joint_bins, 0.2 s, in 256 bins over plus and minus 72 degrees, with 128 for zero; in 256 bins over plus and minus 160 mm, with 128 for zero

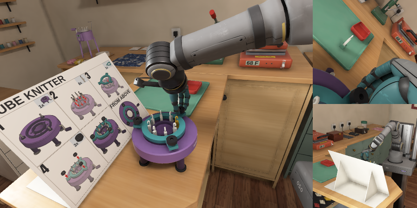R joints 6 28 -1 80 -36 82 110, 492 -159 120, 0 0 -100, -32 -95 0, 20, tips 13 23 104, 18 56 106, 4 55 105. Torso joints 539. Base. Camera 439 299 425, 23 -82 -52, -97 -20 -11

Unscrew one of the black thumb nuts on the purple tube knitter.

130 117 130 144 122 109 111 15 128 128 128 128 128 128 128 128 128 128 128 128 128
